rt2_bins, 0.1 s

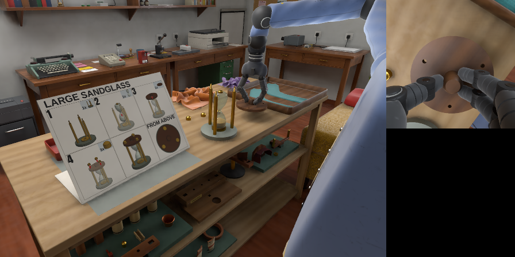R 637 -424 88, 0 0 -100, -92 -38 0, 20, tips 0 -21 176, 15 21 178, -15 22 178. Base. Camera 25 578 493, 63 -64 -44, -71 -70 -1

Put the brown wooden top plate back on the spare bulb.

0 128 129 142 128 128 128 246 128 128 128 128 128 128 128 128 128 128 128 128
